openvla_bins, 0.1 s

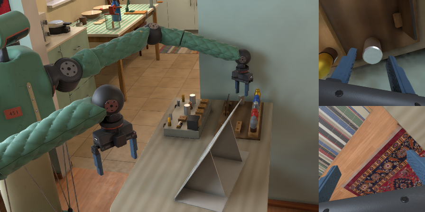R -126 170 1136, 7 89 44, 78 -33 53, 110. L 461 -76 2108, 8 89 44, -67 -28 69, 50. Base. Camera 972, -8 -89 -44

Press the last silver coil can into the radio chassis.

128 128 128 128 128 128 255 128 134 131 128 128 128 116 128 128 128
